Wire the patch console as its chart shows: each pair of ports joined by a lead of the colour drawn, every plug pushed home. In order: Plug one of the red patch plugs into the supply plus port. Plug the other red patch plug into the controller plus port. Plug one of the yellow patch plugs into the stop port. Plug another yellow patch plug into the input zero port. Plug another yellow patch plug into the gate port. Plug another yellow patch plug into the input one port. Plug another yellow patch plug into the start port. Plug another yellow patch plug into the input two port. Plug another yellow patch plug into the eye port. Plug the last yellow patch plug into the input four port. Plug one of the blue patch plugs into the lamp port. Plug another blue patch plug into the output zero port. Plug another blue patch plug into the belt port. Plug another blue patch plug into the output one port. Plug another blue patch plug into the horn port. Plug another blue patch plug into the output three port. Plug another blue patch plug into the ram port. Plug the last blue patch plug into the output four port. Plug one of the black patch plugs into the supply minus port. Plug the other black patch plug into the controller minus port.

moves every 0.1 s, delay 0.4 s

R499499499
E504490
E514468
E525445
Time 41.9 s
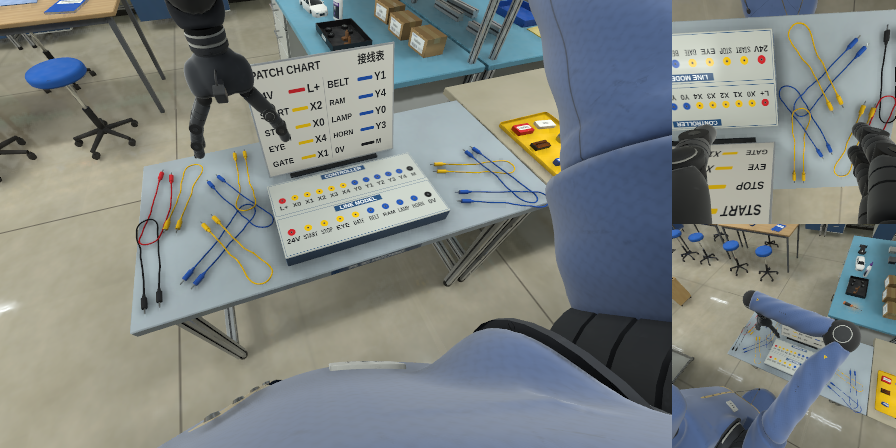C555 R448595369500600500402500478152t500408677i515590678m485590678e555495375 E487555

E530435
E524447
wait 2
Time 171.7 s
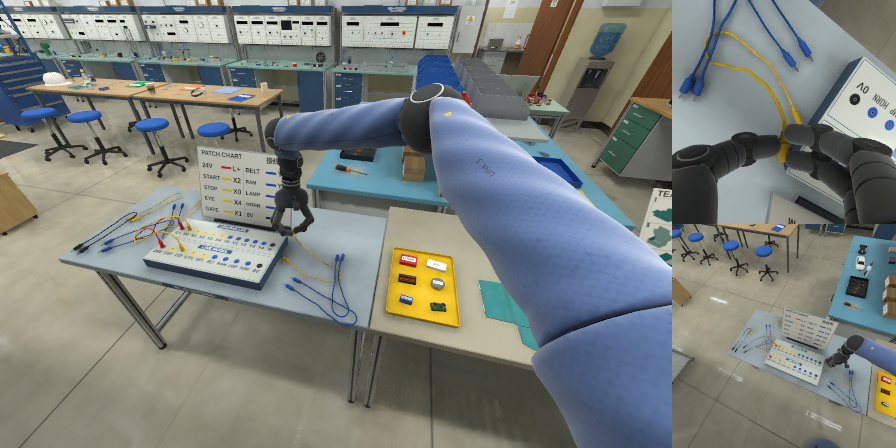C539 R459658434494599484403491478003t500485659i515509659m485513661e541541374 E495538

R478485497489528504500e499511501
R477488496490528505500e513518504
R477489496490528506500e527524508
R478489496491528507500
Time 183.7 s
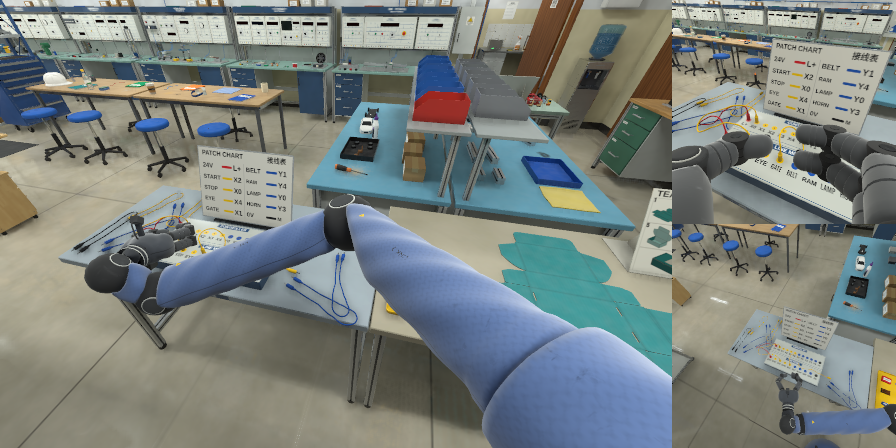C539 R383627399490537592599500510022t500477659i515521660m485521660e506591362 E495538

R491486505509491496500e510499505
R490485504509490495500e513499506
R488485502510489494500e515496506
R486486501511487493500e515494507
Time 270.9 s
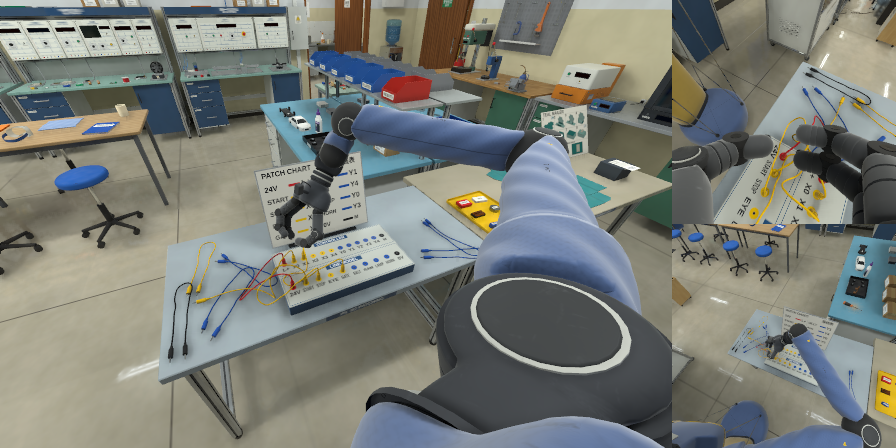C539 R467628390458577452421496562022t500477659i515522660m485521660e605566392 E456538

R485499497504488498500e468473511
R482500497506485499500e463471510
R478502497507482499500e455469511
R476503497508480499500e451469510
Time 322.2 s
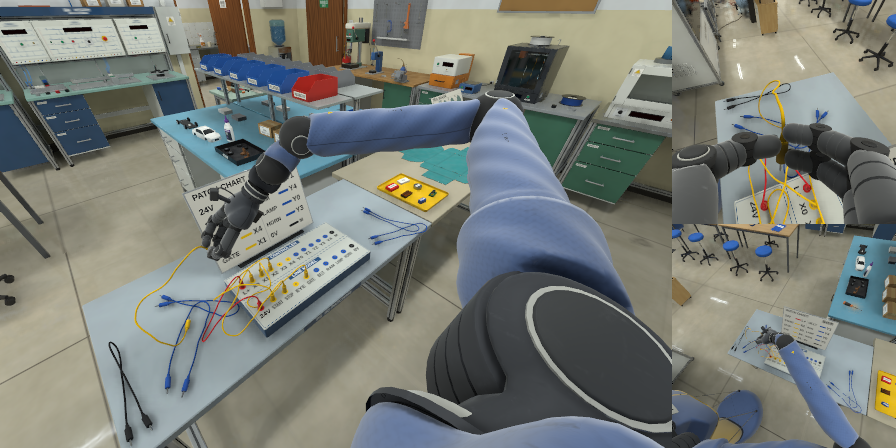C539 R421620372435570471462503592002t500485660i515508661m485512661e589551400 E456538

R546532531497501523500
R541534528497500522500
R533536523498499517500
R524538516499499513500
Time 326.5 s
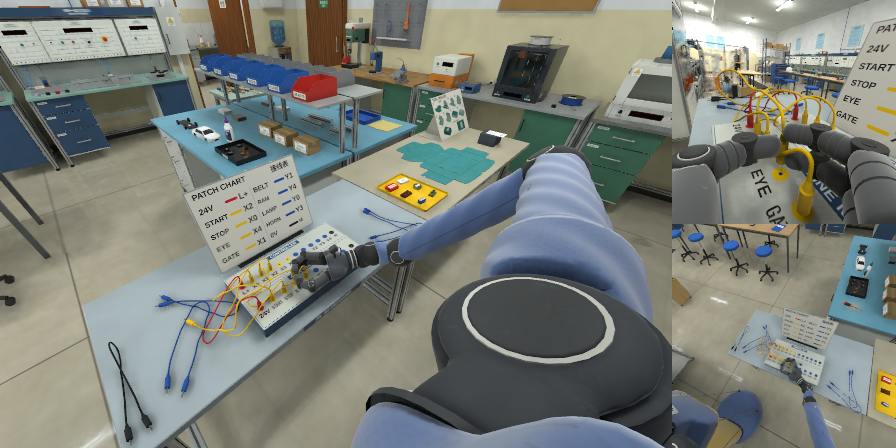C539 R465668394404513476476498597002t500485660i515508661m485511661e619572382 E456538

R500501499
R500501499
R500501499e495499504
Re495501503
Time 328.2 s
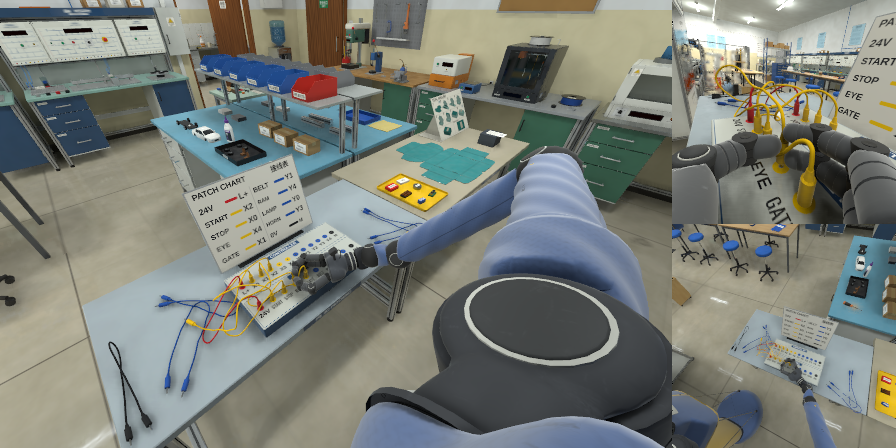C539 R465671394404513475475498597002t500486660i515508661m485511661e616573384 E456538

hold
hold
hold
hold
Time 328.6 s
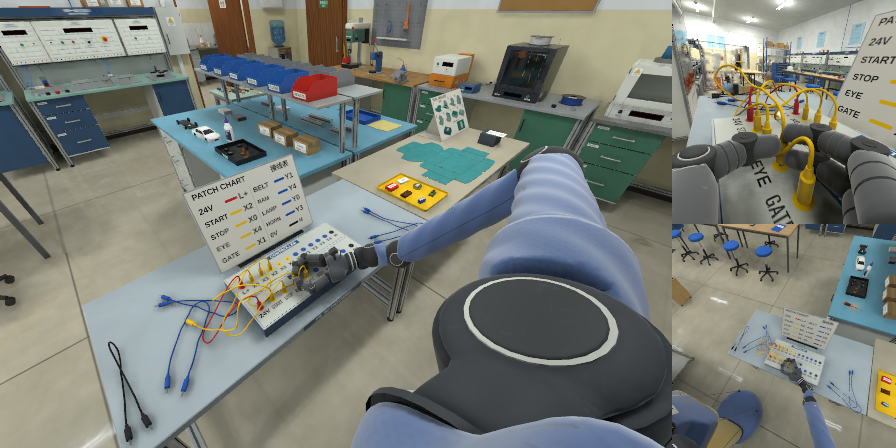C539 R465671394404513475475499597002t500485660i515508661m485511662e616573384 E456538

Rt500508494i500496495m500493494
R500498497t500497497i500508498m500505497
Rt500491500i500514499m500510498
Rt500489501m500511499
Rt500492501i500509501
Rt500497500m500504501
Rm500501500
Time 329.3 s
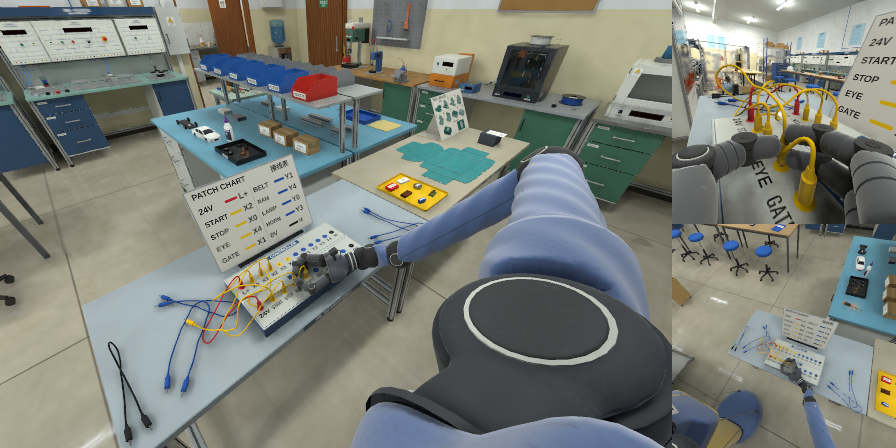C539 R465671393404513475475498597005t500485658i515511659m485514660e617573383 E456538

R499498499
R499496499500500497500
R500495499501500495500
R500495499501500495500
R500496499500500495500
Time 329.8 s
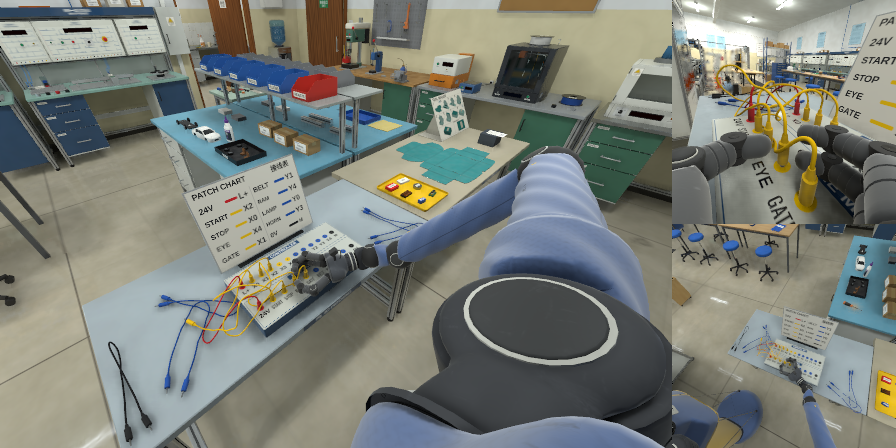C539 R465671393404513475475498597025t500475659i515523660m485523660e617573383 E456538

hold
R500498499
hold
hold
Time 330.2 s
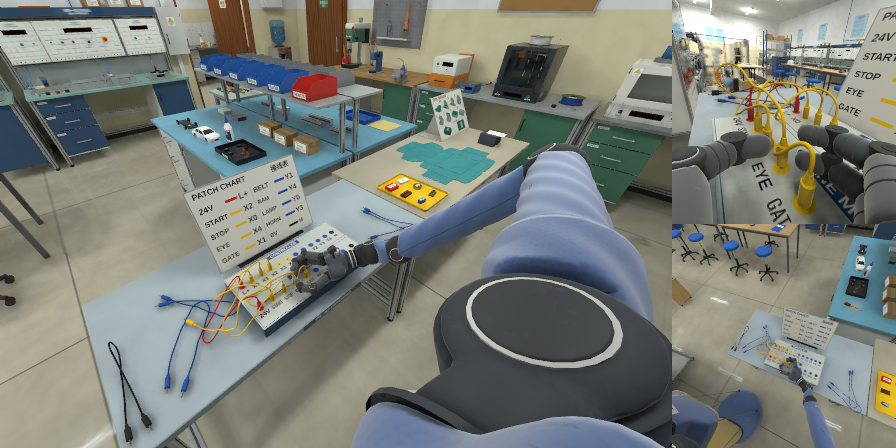C539 R465670394405518476475499597025t500475659i515523660m485523660e619571382 E456538

hold
hold
R499498498
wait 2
R500498499t500502499i500499500m500499500
Rt500506499i500495500m500495500
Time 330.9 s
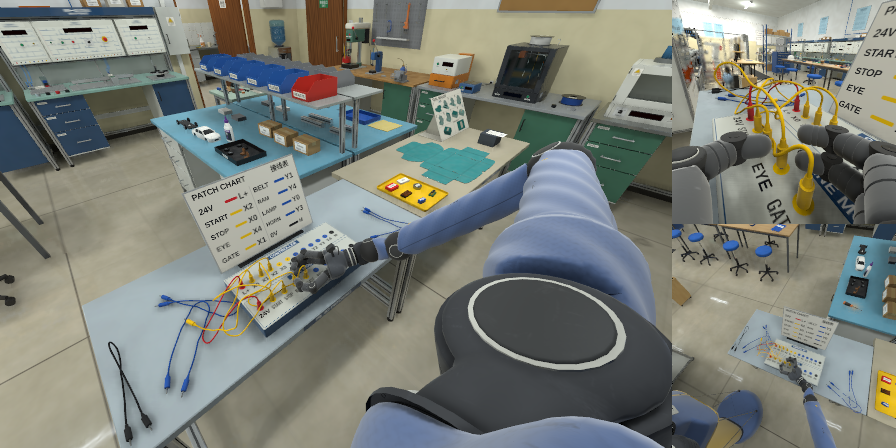C539 R465670394405521476475500597025t500475659i515523660m485523660e620570382 E456538

Rt500505500
Rt500504500i500495500m500495500
Rt500503500i500495500m500495500
Ri500495500m500495500
Rt500503500i500495500m500495500
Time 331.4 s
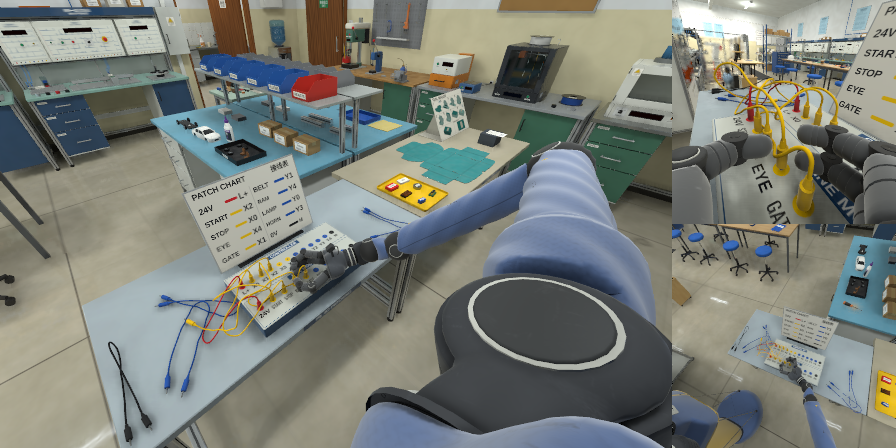C539 R465670394405521476475500597022t500477658i515522660m485522660e620570382 E456538

Rt500503500i500495500m500495500
Rt500504500i500495500m500495500
Rt500504500i500495500m500500501
Rt500500499i500498500m500499500
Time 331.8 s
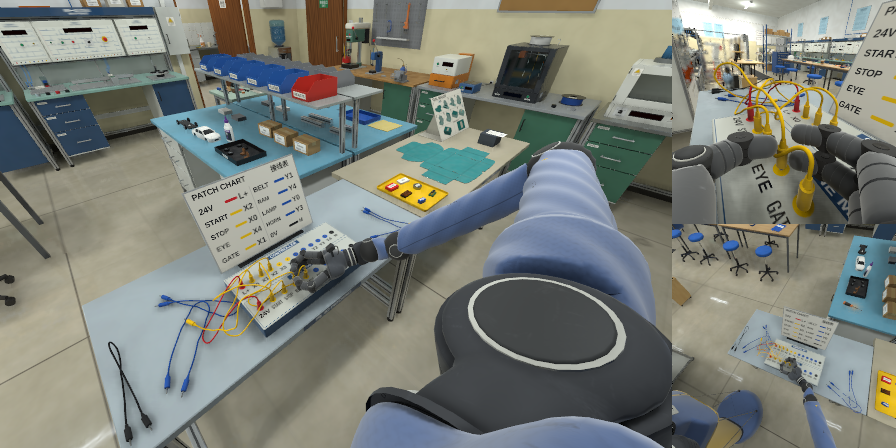C539 R465670394405521476475500597011t500482658i515516660m485515660e620570382 E456538

Rt500504497i500497498m500495497
Rt500503498i500498499m500495498
Ri500498499
Rt500504498i500498499m500495498
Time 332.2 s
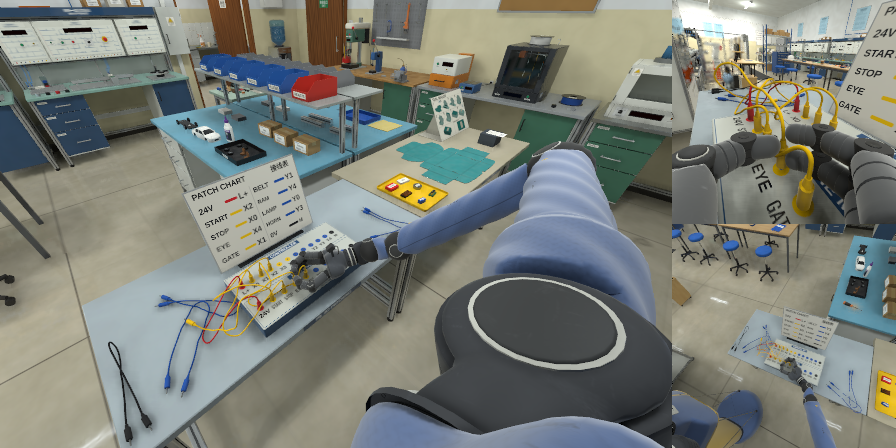C539 R465670394405521476475500597004t500485659i515510660m485512661e620570382 E456538

hold
Rt500505498m500494498
hold
Rt500506497i500497498m500493497
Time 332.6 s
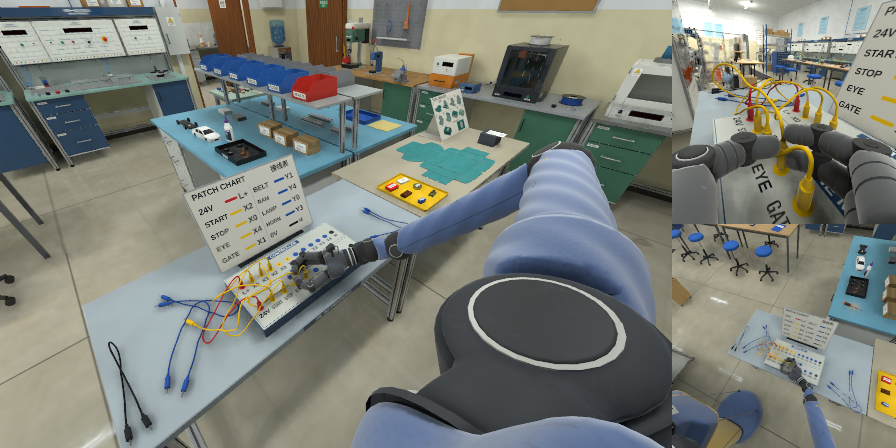C539 R465670394405521476475500597003t500485658i515509660m485512661e620570382 E456538

hold
Rt500507496i500496498m500492496
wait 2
Rt500509495i500495497m500491495
R499500498
R499502498
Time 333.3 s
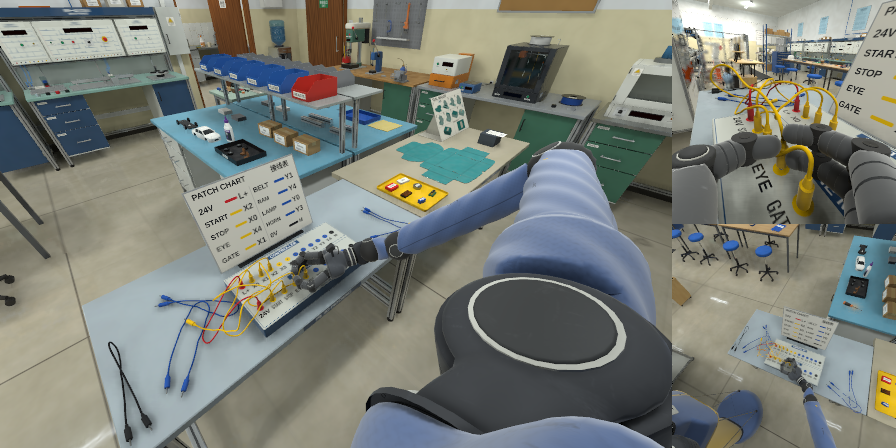C539 R465670394405521476475500597002t500485659i515508659m485512661e620570382 E456538

R500504499t500510494i500495497m500489495
R500506499
R500508499
R500509499t500511493i500494496m500488494
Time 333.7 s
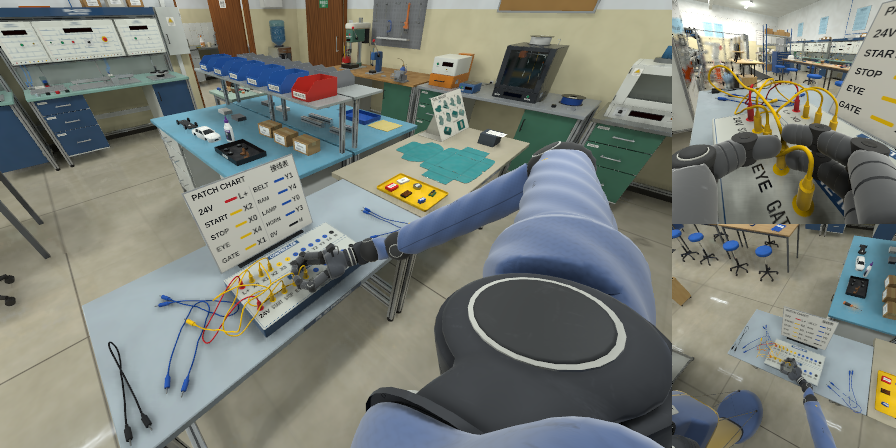C539 R465670394405521476475500597002t500486659i515507659m485513661e620570382 E456538

R499508499
R500509499
R500498499t500512493i500493496m500487494
hold
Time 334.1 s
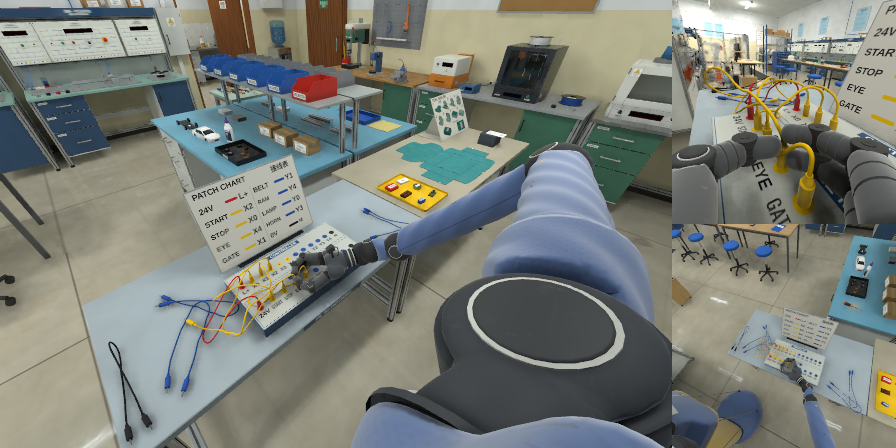C539 R464671394405521476475500597001t500486658i515506659m485513661e619571383 E456538

Rt500513492m500486492
hold
Rt500514492i500492495m500485492
hold
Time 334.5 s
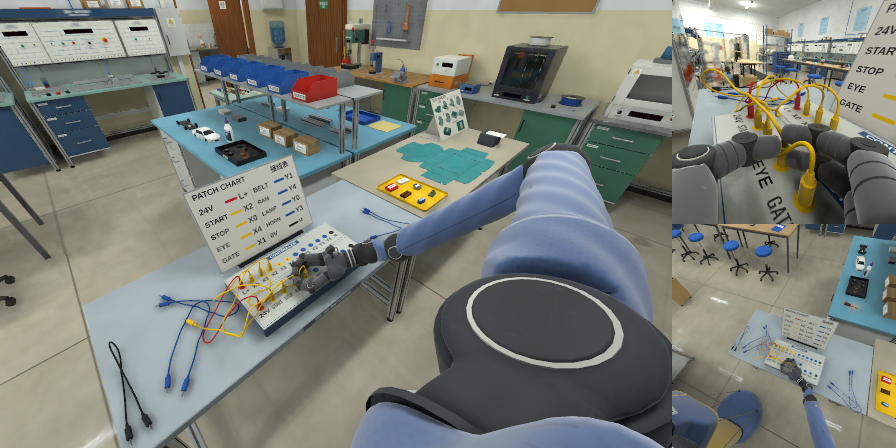C539 R465671394405521476475500597001t500486658i515506658m485513662e619571383 E456538

hold
hold
Rt500513492i500493496m500486492
Rt500505496i500501498m500494495
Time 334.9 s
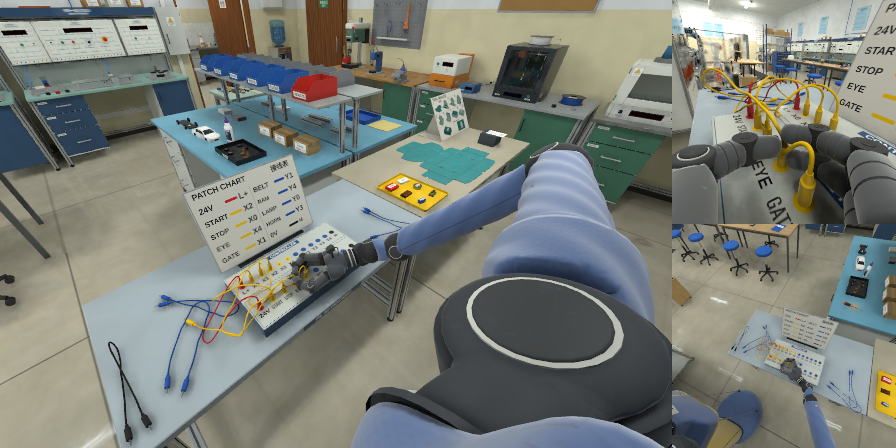C539 R465671394405521476475500597001t500486658i515506658m485513661e619571382 E456538

Rt500495500i500511501m500504498
Rt500491502i500514502m500508499
Rt500490502i500514502m500509499
Rt500494500i500508501m500506500
Rt500498499i500503500
Rt500501499
R500498498i500499500
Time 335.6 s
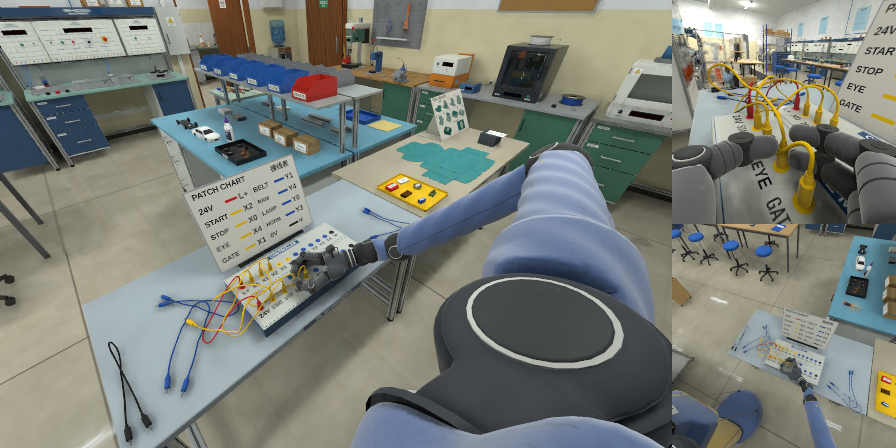C539 R465671394405521476475500597014t500481659i515517660m485517660e619571382 E456538

R501495498
R503490499
R504485500
R506480500
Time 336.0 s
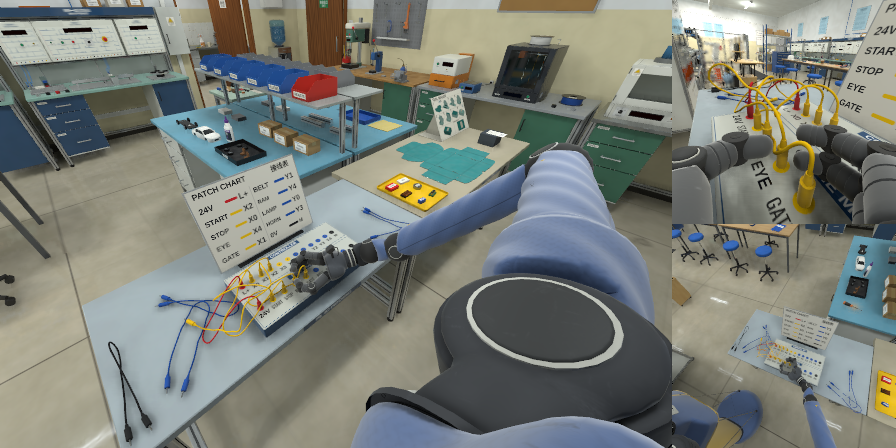C539 R465671394405521476475500597022t500477658i515522660m485521660e619571382 E456538

R510476501501500499500
R515469503501500498500
R520463504501500496500
R526457505502500494500m500499500
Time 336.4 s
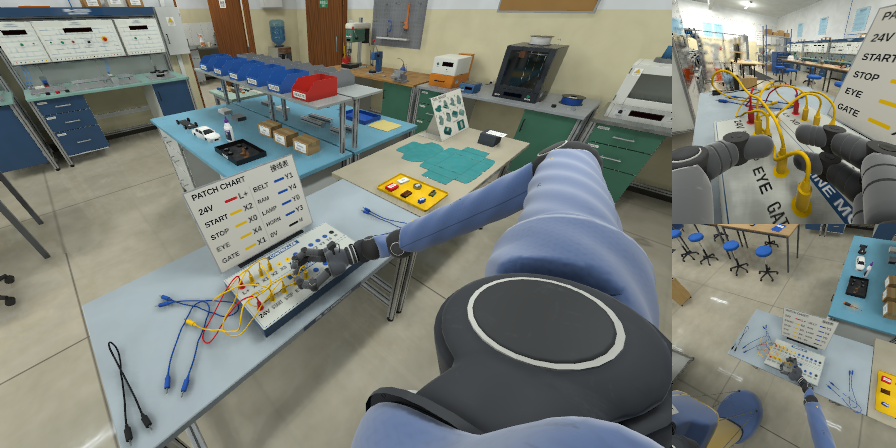C539 R466668394405521476475500597021t500478658i515521660m485521660e622569380 E456538

R532451506502499492500
R534450506502499491500
R531454506502499491500e529489466
R524463506502499493500e520496474
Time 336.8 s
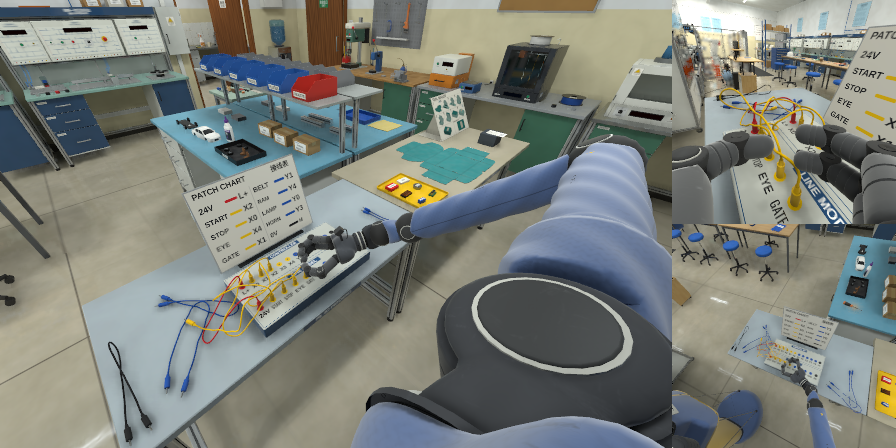C539 R473653396406525477476500597021t500478658i515521660m485522660e632563372 E456538

R515474504501499496500
R508485502500499497500
R503493501
hold
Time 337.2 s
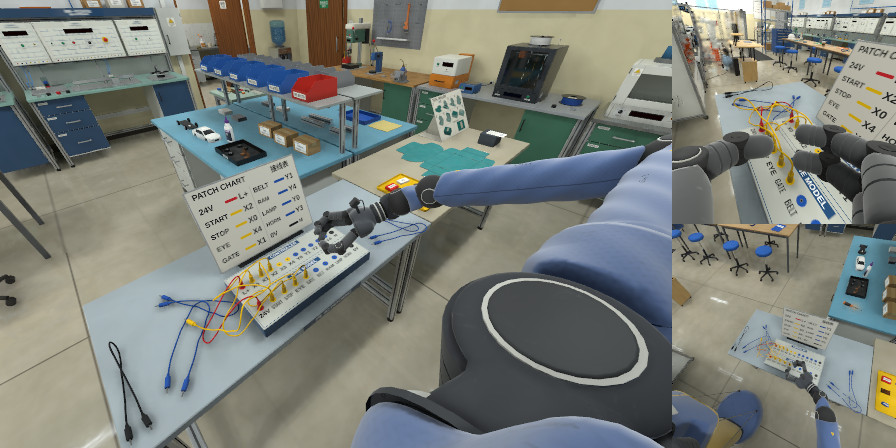C539 R486636399410537478476500597021t500478658i515521660m485521660e647555356 E456538

hold
E501500
E516500
E543500
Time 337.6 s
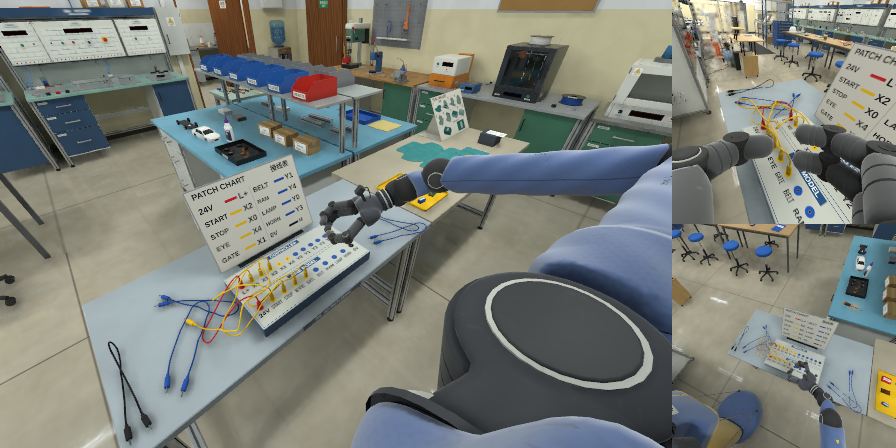C539 R491628400412541477475500597021t500478658i515521660m485521660e651554351 E456538

E569500
E579500
E566500
hold
hold
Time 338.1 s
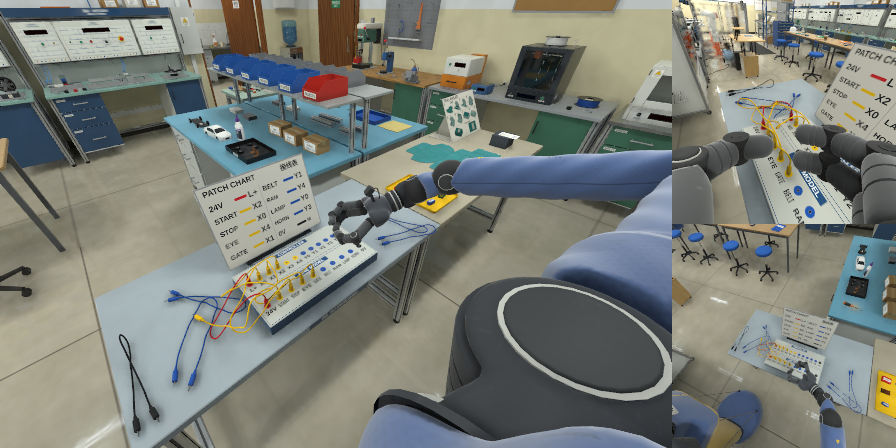C539 R502628401410541483481500598021t500478658i515521660m485521660e658554341 E459538

hold
hold
hold
hold
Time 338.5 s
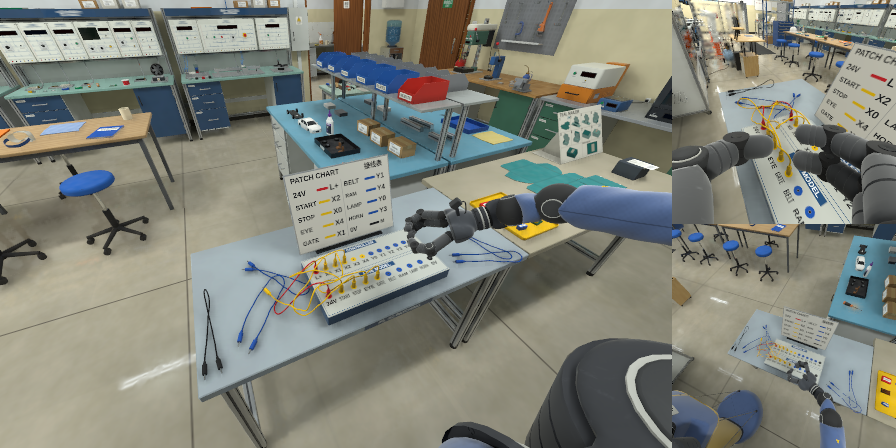C539 R549628393409541508509500600021t500478658i515521660m485521660e683554294 E475538

hold
R494498499500497498500
R488498499500493496500
R478499501501488493500
R470499502501483491500
R463498502502480489500
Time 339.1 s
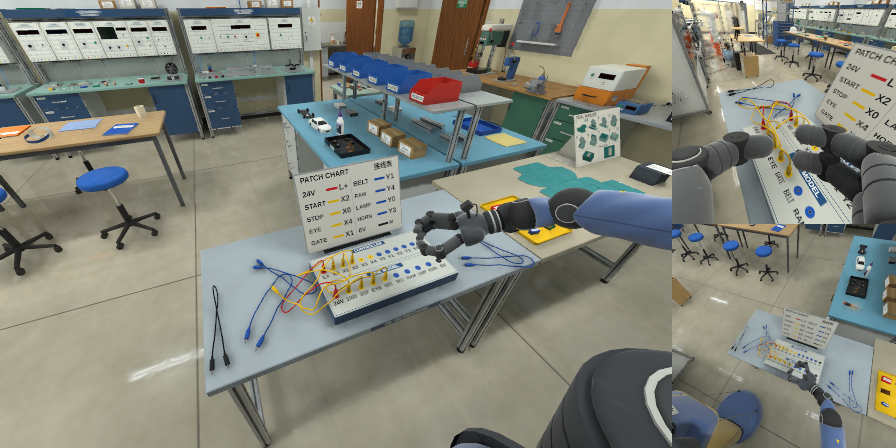C539 R555628392409541511512500599021t500478658i515521660m485521660e685554287 E477538

R460496502503479488500
R460496501503478488500
R460496500504478488500e459503571
R460495499506478488500
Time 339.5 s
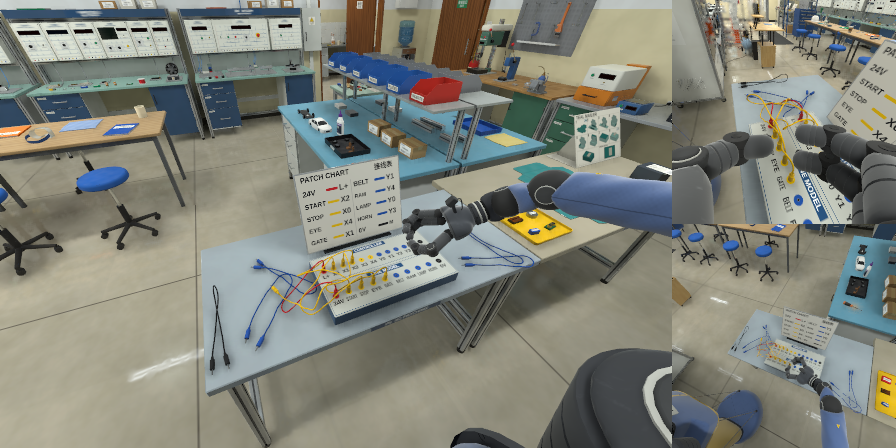C539 R546629392413549496495499600021t500478658i515521660m485521660e681556302 E477538

R460495499507478488500
R459497499507478489500
R457497500508477489500
R456497501510477490500
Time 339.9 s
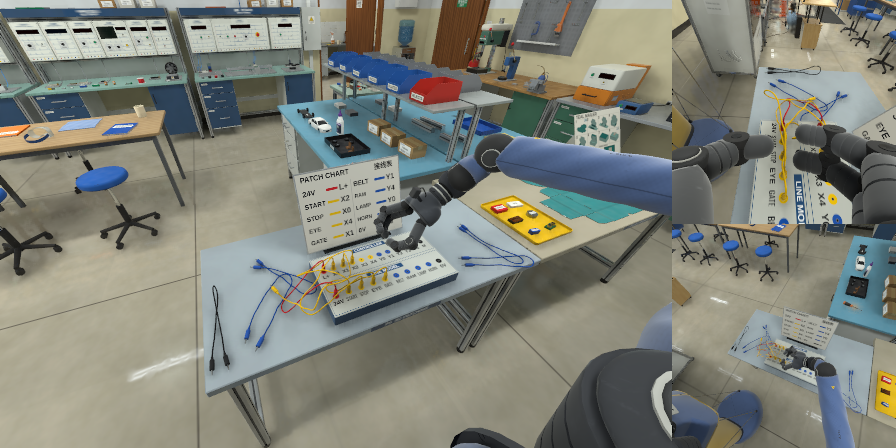C539 R530629392427563473464497593021t500478658i515521660m485521660e666559330 E477538

R455497500511476491500e433480551
R455497498512475491500
R454496498513475492500
R455498498514475494500e434470532
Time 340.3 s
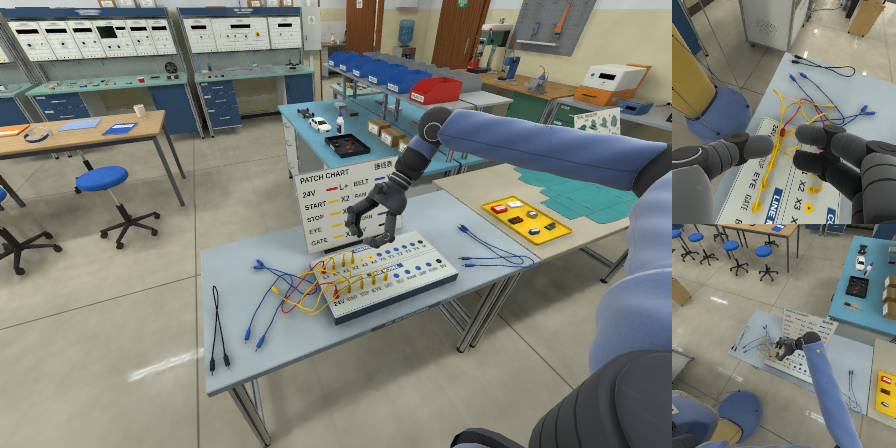C539 R513628392449576460435496576021t500478658i515521660m485521660e644557357 E477538

R456502497515475495500e436455524
R458508497516474496500e438448517
R460515497516474498500e439451511
R464523498515474500500e448464507
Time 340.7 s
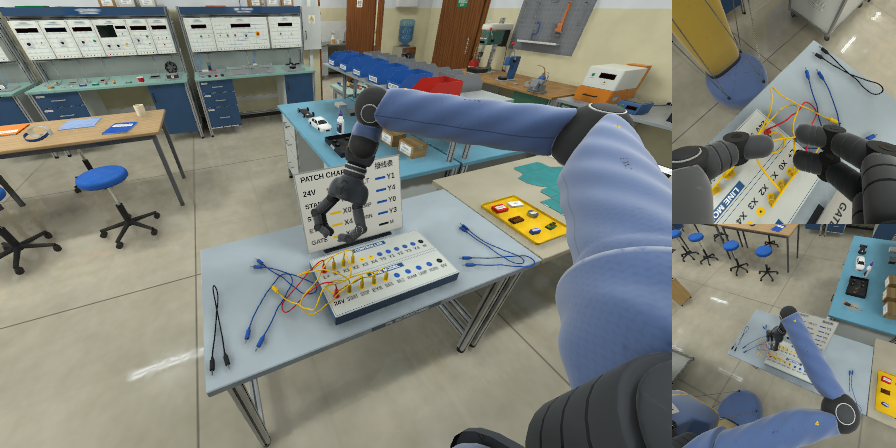C539 R497627392470586459414494551021t500478658i515521660m485521660e615548376 E477538

R467529498515475502500e459484506
R469532498516475504500
R470532498515475506500
R469532498514475507500e483521508
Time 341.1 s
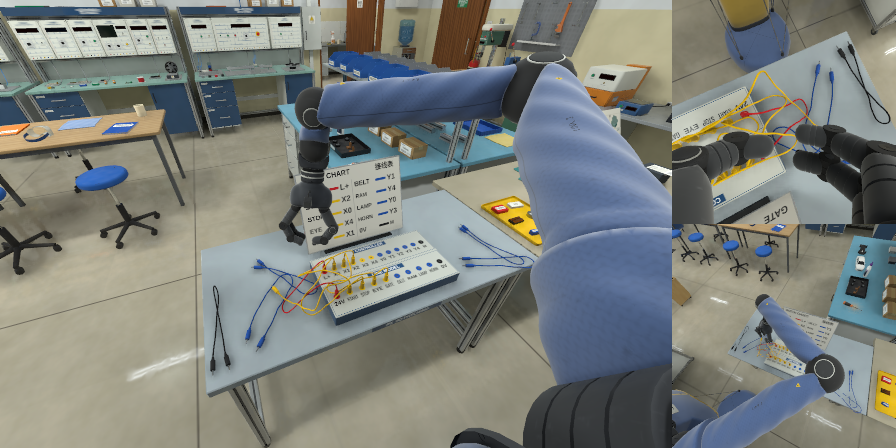C539 R477633392492596474400493507021t500478658i515521660m485521660e587528385 E477538

R469533498513475508500e489527508
R473537498511479508500e493530507
R479541499509484508500e496530505
R486542498506489506500e497529504
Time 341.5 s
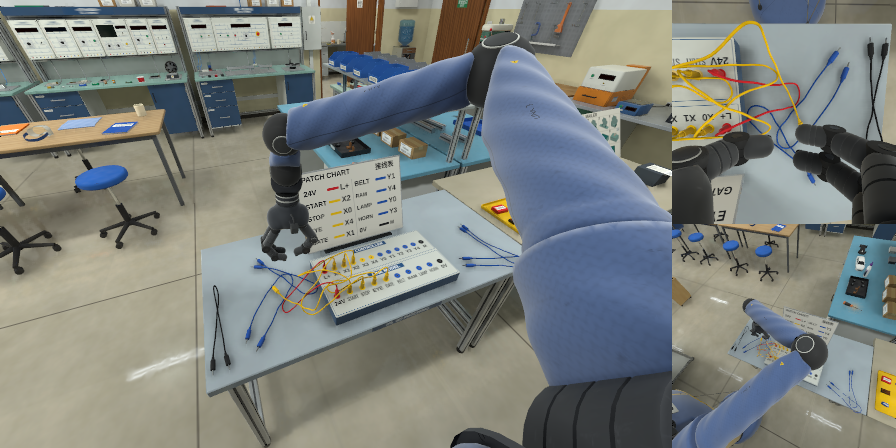C539 R464646393494600492406492467021t500478658i515521660m485521660e571525388 E477538

R493539498503494504500
R497528498502497503500
R499518498
R499508498
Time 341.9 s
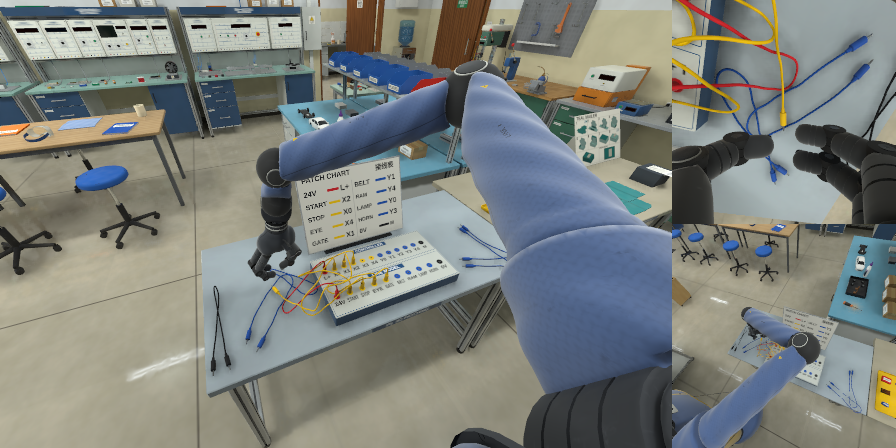C539 R452663393485599504423491437021t500478658i515521660m485521660e564536391 E477538

hold
hold
hold
hold
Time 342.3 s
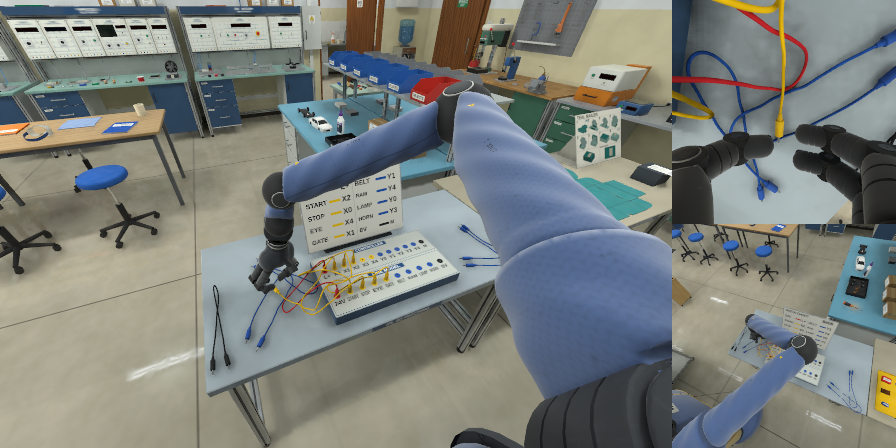C539 R450676393481598506427490432021t500478658i515521660m485521660e563544392 E477538

R500500499
hold
hold
hold
R500503499
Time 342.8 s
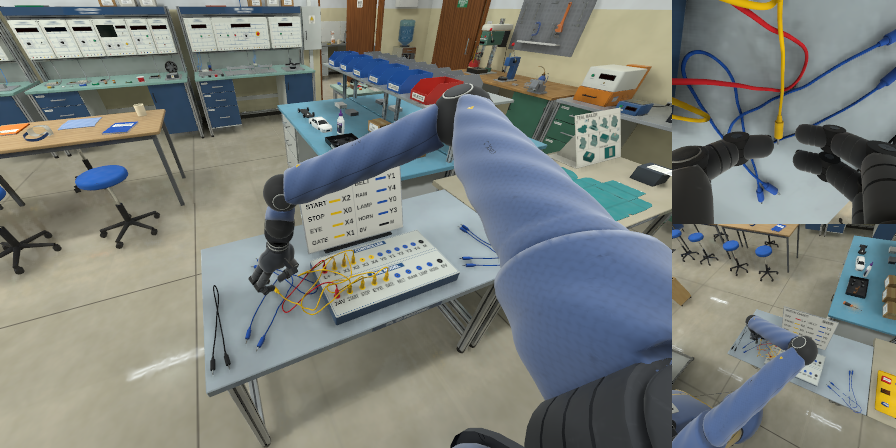C539 R449677393480598506427490432021t500478658i515521660m485521660e563545392 E477538

R501507499
R501513500500500499500
R500518500e495510501
R499518500
R499515499
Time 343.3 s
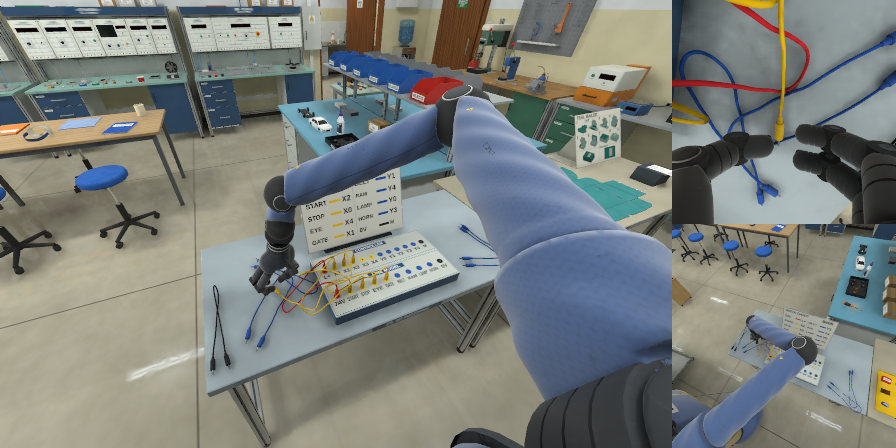C539 R450678393480598506427490432021t500478658i515521660m485521660e563545392 E477538

R499510499
R500506498
R500502498
hold
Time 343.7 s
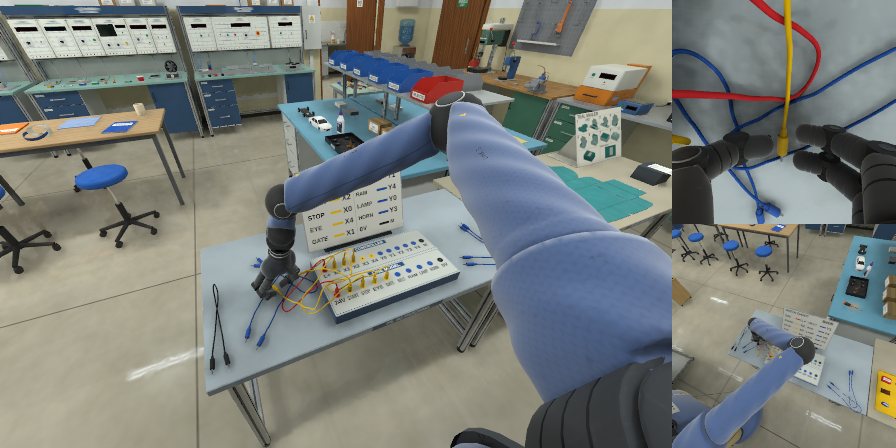C539 R450685393481598506427490432021t500478658i515521660m485521660e561548392 E477538

hold
R499500499499501500500
Ri500499500
R499500498500500500500t500504500i500495500m500495500
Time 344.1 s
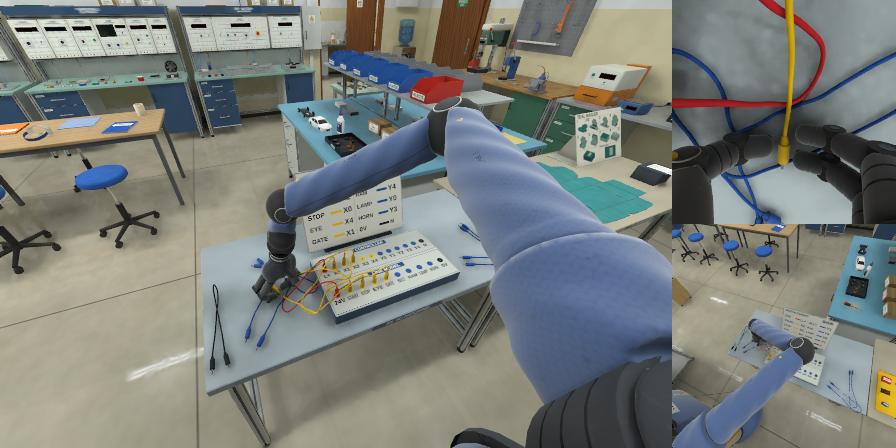C539 R450687393481598506427491432020t500478658i515521660m485521660e561551392 E477538

hold
Rt500504500i500495500m500495500
R500499499t500504500i500495500m500495500
Ri500495500m500495500
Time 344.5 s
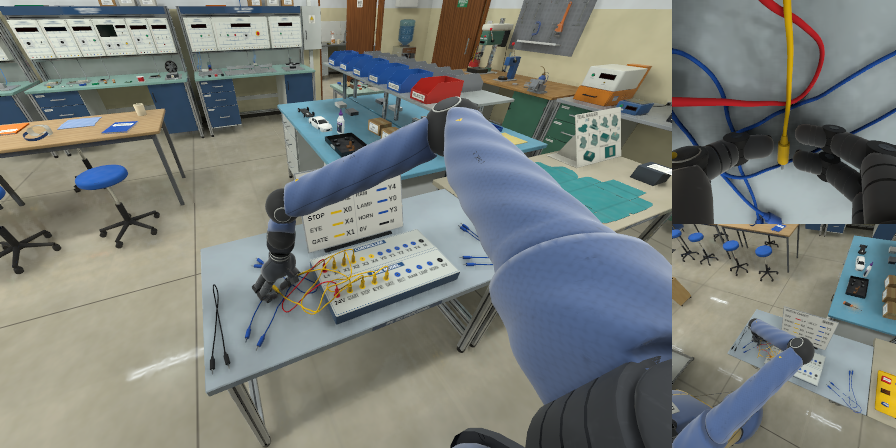C539 R450688393482598506426490433020t500478658i515520660m485521660e561551392 E477538

Rt500503500i500495500m500495500
Rt500504500i500496500m500495500
Rt500499500i500496500m500501500
Ri500495501
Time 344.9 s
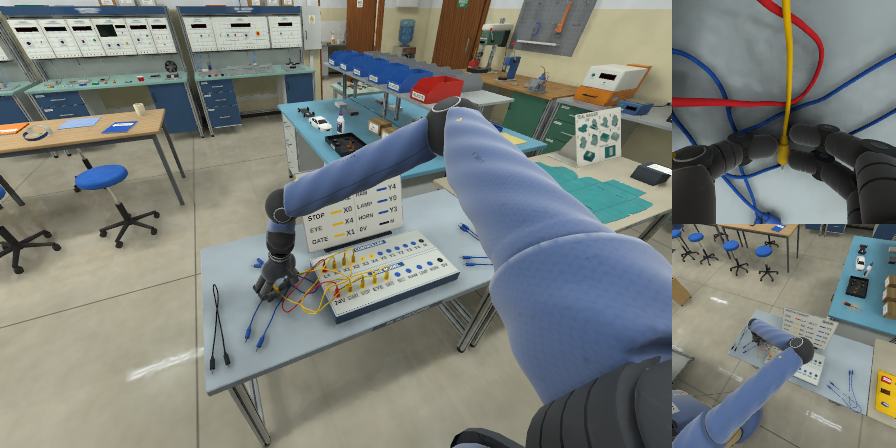C539 R450687393482598506427490433009t500483658i515514660m485514660e560551392 E477538

Ri500495500
Ri500495500
Rt500505498i500499499m500497499
hold
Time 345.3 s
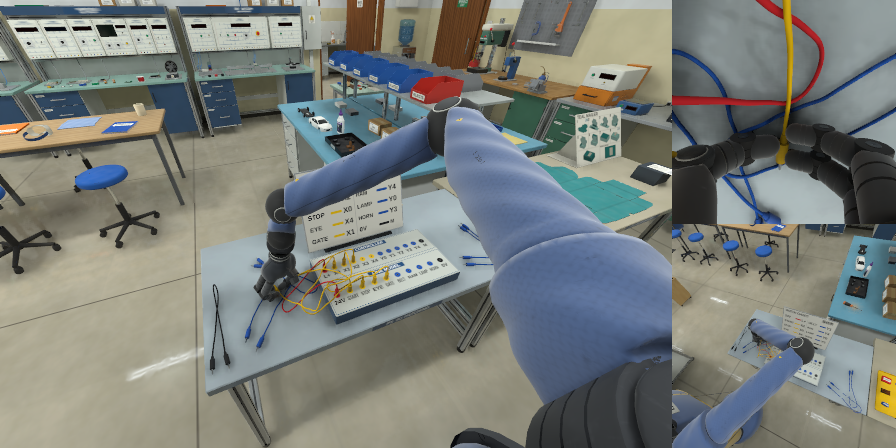C539 R450687393481598506427490433006t500483659i515510660m485512661e561551392 E477538

Rm500496499
hold
Ri500498499m500496498
hold
